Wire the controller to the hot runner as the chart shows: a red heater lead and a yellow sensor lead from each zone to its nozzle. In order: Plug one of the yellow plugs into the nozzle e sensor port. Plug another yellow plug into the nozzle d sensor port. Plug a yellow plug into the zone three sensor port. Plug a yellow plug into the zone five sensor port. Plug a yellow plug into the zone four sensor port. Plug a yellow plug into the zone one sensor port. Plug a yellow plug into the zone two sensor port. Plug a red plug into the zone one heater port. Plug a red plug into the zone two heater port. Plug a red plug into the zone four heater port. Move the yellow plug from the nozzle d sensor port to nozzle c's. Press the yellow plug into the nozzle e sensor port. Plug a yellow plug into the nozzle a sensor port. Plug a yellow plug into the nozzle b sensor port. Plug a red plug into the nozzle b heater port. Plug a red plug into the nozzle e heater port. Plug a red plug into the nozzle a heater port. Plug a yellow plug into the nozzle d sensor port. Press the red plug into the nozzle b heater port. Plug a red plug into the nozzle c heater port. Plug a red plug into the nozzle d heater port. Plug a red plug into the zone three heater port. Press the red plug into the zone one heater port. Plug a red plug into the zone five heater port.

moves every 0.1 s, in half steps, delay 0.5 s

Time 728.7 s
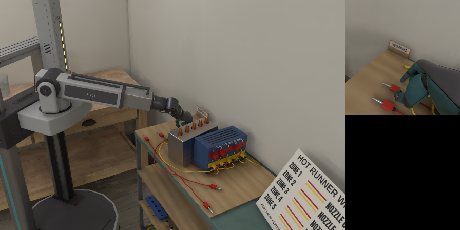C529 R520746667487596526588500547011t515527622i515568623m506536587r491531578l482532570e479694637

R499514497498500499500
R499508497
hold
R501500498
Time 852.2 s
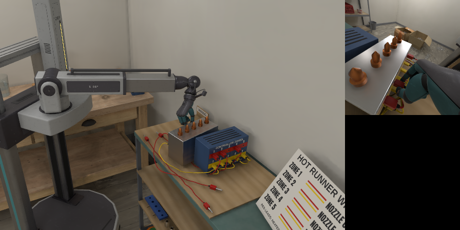C529 R528728637530593481424512436000t515538622i516565623m506536586r492531578l482532570e507678662

Rt506537475m500499496r500499496l500499496
Rm500499496r500499496
R502498497m500499496r500499496l500500498
R503498495m500499496r500499496l501501498
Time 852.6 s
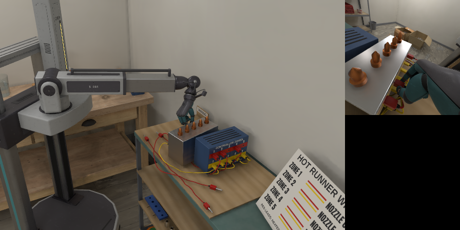C529 R528728637530593481424512436000t516539621i516563622m507534582r492530573l484531564e507678662

R506498494i508459479m500499496r500500496
R507498493m500499496l500501499
R508498491t507536476m500499496
R510498490
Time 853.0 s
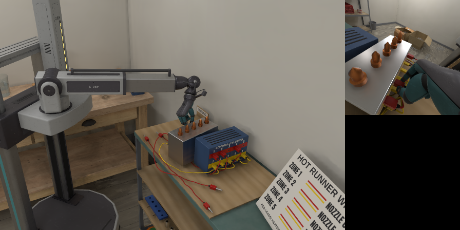C529 R528728637530593481424512436000t515539621i516563622m507533578r492528569l483530560e508678662

Rm500500497r500501498
hold
hold
R503500495t503520491i504477493r500500499
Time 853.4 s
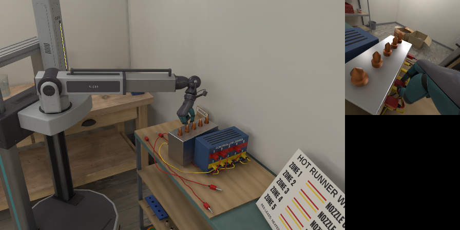C529 R529728637530594481424512436000t515540620i515564622m507532574r492528566l483531557e508678662

R498498496t501500500i500501500m500500501r500499501
R498498496t500499500
Ri500501500
Rt500501499i500501500
Rt501501499i500501500r500500499
Rt501498499i500503500
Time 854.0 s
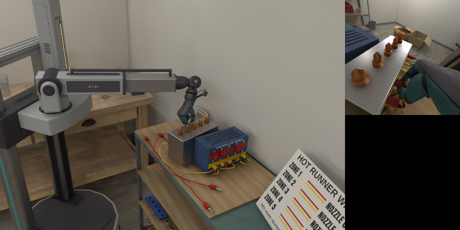C529 R529728636530594481424512436000t514540620i515564622m507532571r492529565l483531557e509678662

hold
Ri500502500
Ri500499500
R500500500t500496501i499500500m500500505r500500503l499501504
Rt500493501m500500507r499502507l499500508
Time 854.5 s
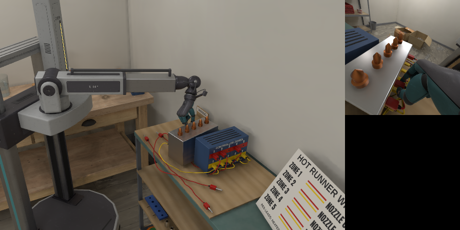C529 R529728636530593481424512436000t514536621i516566623m507532572r492528566l483531557e508678662

Rt500494501m500503510l500500505
Rt500496501i500499500m500503508r499501505l500501508
Rm500502505r500501503l500501504
Rm500501503r500501503l500501504
Rm499501503r500501503
